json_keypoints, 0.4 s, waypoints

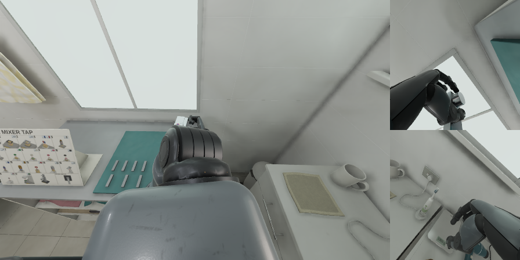R 559 -137 291, 0 0 -100, 100 -9 0, 15, tips 17 25 123, 25 68 125, 6 44 75, -13 40 66. L 51 660 153, -92 39 0, -38 -90 -19, 22, tips 17 -19 124, 26 -72 124, 6 -43 69, -13 -41 61. Base. Head 85 46. Camera 57 80 682, 6 69 -72, 100 -9 0
{"right": {"points": [558.7, -136.6, 411.0, 541.4, -135.5, 291.0, 576.0, -138.8, 291.0], "thumb": [16.9, 24.7, 123.4], "index": [25.4, 68.1, 124.9], "middle": [5.6, 43.6, 74.5], "ring": [-13.1, 40.4, 66.3]}, "left": {"points": [161.5, 613.7, 152.5, 42.9, 641.2, 148.6, 59.1, 679.5, 156.6], "thumb": [17.4, -18.7, 123.9], "index": [25.8, -71.9, 124.2], "middle": [5.6, -43.1, 69.0], "ring": [-13.3, -40.8, 61.4]}, "base": [0.0, 0.0, 0.000], "head": [1.482, 0.802]}

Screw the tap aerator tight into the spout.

{"right": {"points": [558.8, -136.9, 411.3, 541.5, -135.8, 291.3, 576.2, -139.1, 291.3], "thumb": [17.1, 24.5, 123.3], "index": [25.8, 68.1, 124.8], "middle": [5.6, 43.6, 74.6], "ring": [-13.4, 41.2, 65.5]}, "left": {"points": [161.6, 614.5, 152.3, 43.6, 643.4, 148.9, 58.2, 678.3, 156.2], "thumb": [16.8, -24.7, 123.9], "index": [25.8, -69.2, 125.4], "middle": [5.6, -44.0, 75.3], "ring": [-13.1, -39.9, 66.7]}, "base": [0.1, 0.1, -0.001], "head": [1.477, 0.802]}
